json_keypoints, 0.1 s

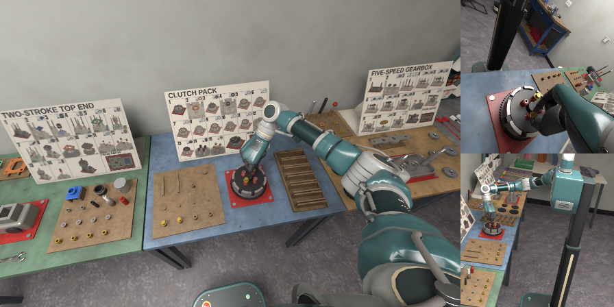R 504 -180 901, 1 0 -100, -60 80 -1, 0, tips 15 36 124, 16 59 125, 7 44 63, -10 41 57, -21 41 52. Base. Head -11 53. Camera 127 -19 1527, 59 -11 -80, -19 -98 0
{"arm": {"points": [502.4, -180.4, 1021.4, 509.7, -188.4, 901.4, 497.7, -172.2, 901.3], "thumb": [14.8, 36.4, 124.0], "index": [15.9, 58.6, 125.0], "middle": [6.7, 44.5, 63.3], "ring": [-9.6, 40.5, 56.9], "little": [-21.3, 40.8, 51.5]}, "base": [0.0, 0.0, 0.000], "head": [-0.192, 0.924]}

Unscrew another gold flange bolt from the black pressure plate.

{"arm": {"points": [502.1, -179.5, 1021.6, 512.3, -185.0, 901.7, 494.0, -176.7, 901.4], "thumb": [15.9, 46.7, 120.9], "index": [16.9, 48.5, 121.8], "middle": [6.7, 44.6, 62.8], "ring": [-10.6, 42.6, 55.8], "little": [-21.0, 41.0, 51.1]}}
